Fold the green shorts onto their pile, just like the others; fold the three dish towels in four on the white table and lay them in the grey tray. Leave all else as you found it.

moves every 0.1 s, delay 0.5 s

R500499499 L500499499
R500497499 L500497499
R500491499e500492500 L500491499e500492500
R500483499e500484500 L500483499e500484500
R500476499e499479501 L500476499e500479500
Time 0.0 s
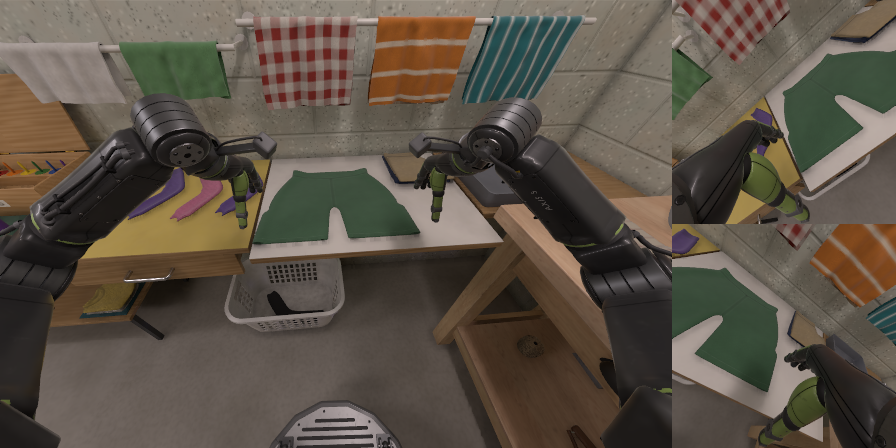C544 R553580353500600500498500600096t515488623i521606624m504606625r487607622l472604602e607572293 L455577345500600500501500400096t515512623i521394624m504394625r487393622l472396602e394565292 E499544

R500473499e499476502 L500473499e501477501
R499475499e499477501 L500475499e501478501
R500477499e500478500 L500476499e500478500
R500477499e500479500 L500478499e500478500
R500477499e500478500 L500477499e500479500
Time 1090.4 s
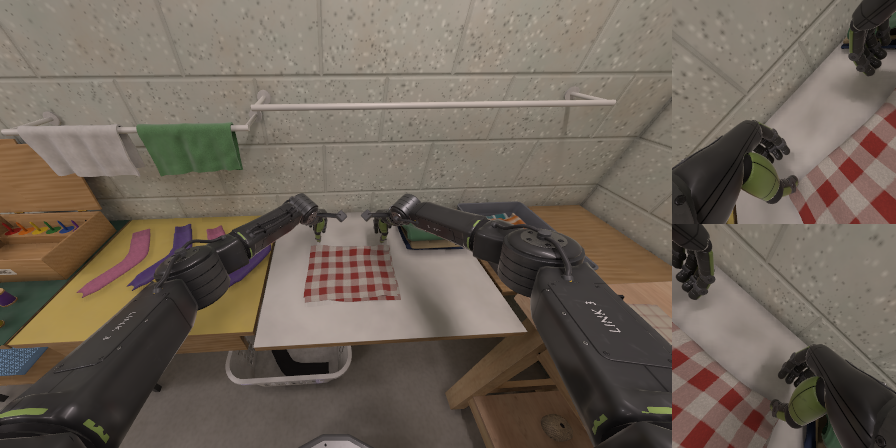C540 R540636398499600503487497599032t515523624i521570625m504571625r488571621l473573609e579568308 L487636398500600504482504402033t515477624i521430625m504429625r487429622l473427610e440579308 E500540

hold
hold
hold
hold
R499497497 L500498497
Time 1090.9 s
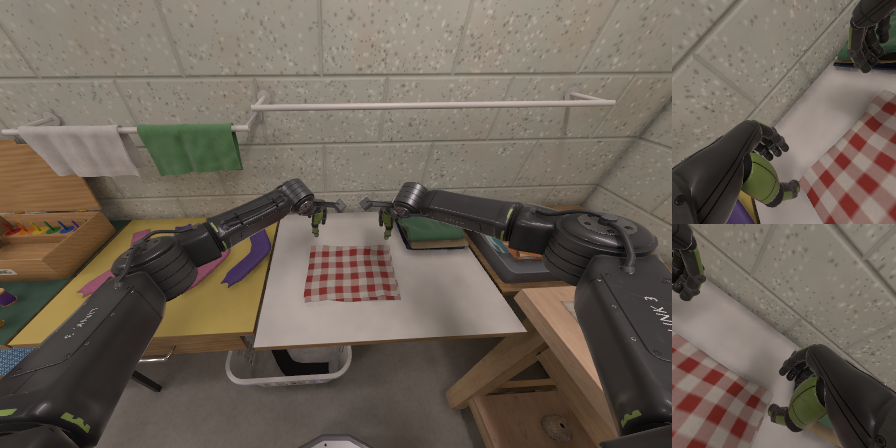C540 R540621388500600504499496600044t515517624i521576625m504577625r487577621l473579609e590558305 L487621390500600505477505403044t515483624i521424625m504424625r487423622l472420609e428574309 E500540

hold
hold
hold
R491498489500503501500t500498500i500503500m500502500r500502500l500502500 L492498496500503499500t500503500i500497500m500497500r500498500l500498500
R482498479501506503500t500495500i500505500m500505500r500505500l500504500 L485498493499506498500t500505500i500495500m500495500r500495500l500495500
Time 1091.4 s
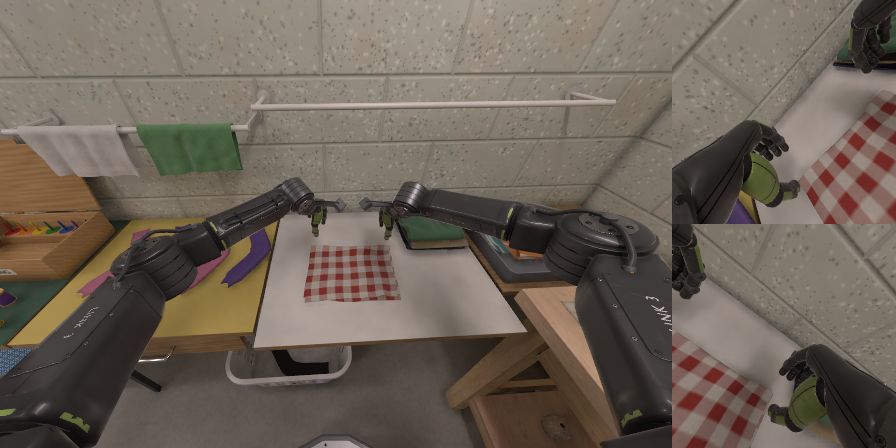C540 R540622387500600503499497600044t515517624i521576625m504577625r487577621l473579609e590558304 L487621390500600504477504403044t515483624i521424625m504423625r487423622l473420609e428573308 E500540

R477498474501508503500l500504500 L479498491499507497500
R474498472500509503500t501495500i500505500m500505500r500505500l500505500 L477498490499508497500t500505500i500495500m500495500r500495500l500496500
R470498471500509503500t501496500r500504500l500502500 L475498489499509497500t500504500i500496500m500496500r500496500l500497500
R469499470500509503500t500495500i500505500m500504500r500505500l500504500 L475499488499509497500t500505500i500495500m500495500r500495500l500497500
R467499469500510503500t500495500i500504500m500504500r500504500l500504500 L474499488498509497500t500505500i500496500m500496500r500495500l500496499e476498489
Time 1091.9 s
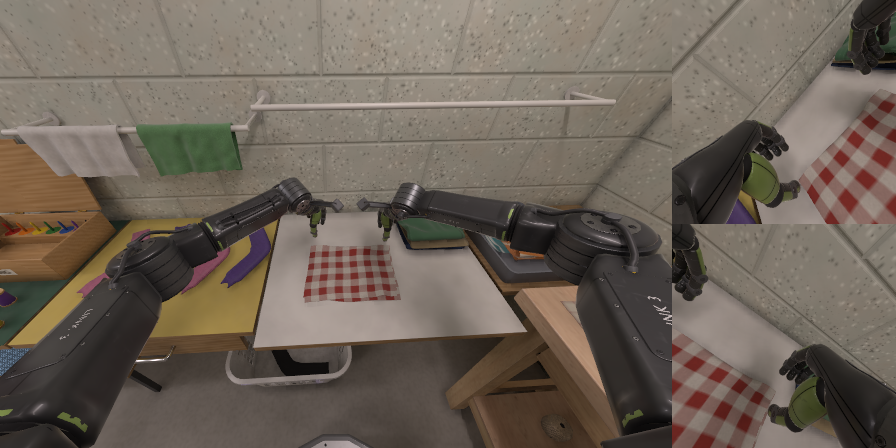C540 R538621384499600503502497600047t515516624i521578625m504578625r487578621l473580609e590557304 L485621389501600504474504404047t515484624i521422625m504422625r487422622l472419610e426574308 E500540

R465499469501510503500t500495500i500504500m500505500r500504500l500504500 L474499487498510497500t500505500i500496500m500496500r500495500l500496499
R463500469501511503500t500495500i500505500m500505500r500504500 L473498486498510497500t500505500i500495500m500495500r500495500l500495499
R462500470500511503500t500496500m500504500r500504500l500503499e466501511 L474499485498510497500t500505500i500495500m500495500r500496500
R460500471500511503500t500495500i500505500m500505500r500505500l500505498e463503510 L474500484498510498500t500505500i500495500m500495500r500496500l500497499
R460501472501511502500t500496500i500504500m500504500r500505500l500505498 L474502483498509498500t500505500i500495500m500495500r500495500l500495498
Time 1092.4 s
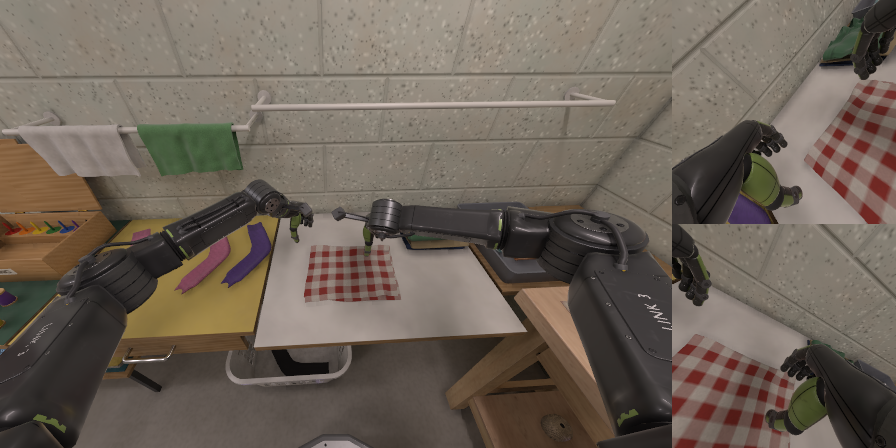C540 R523621370494600505519496598061t515509624i521585625m504585625r487586621l472587609e588558305 L474621384507600501460504409062t515491624i521415625m504414625r487414622l472412609e413575302 E500540

R461503474501511502500t500495500i500505500m500505500r500505500l500505498 L475502484498509497500t500505500i500496500m500496500r500495500
R461503475501510503500t500496500i500504500m500504500r500504500l500504498 L477504483497509498500t501505500i500495500m500495500r500495500l500495498
R461504476500510503500t500495500i500504500m500505500r500504500l499504498 L478503483498508498500r500496500
R462504478500510502500t500496500i500504500m500504500r500504500l499504498 L479504483498508498500t500504500i500496500m500495500r500496500l500496498
R465505481501509501500t500496500i500504500m500504500r500504500l499505498e458522494 L481504484498507498500t500503500m500497500
